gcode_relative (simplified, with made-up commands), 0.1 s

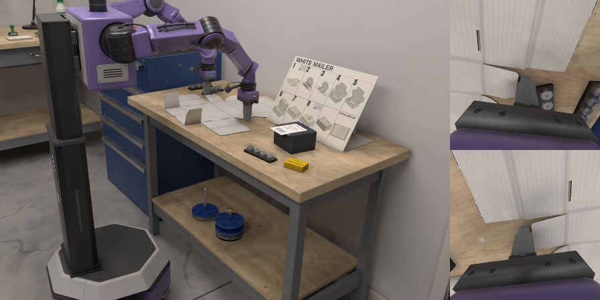R 605 -135 24, 0 -5 -100, 0 100 -5, 0. L 602 263 23, 0 5 -100, 0 100 5, 0. Base. Camera -316 -1701 670, 42 81 -40, 89 -45 2

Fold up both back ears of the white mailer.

T1 G91 G1 X0.3 Y4.0 Z5.3 A0.4 B0.1 C0.0 S0.0
T2 G91 G1 X-0.3 Y-3.8 Z5.0 A-1.0 B0.1 C0.1 S0.0
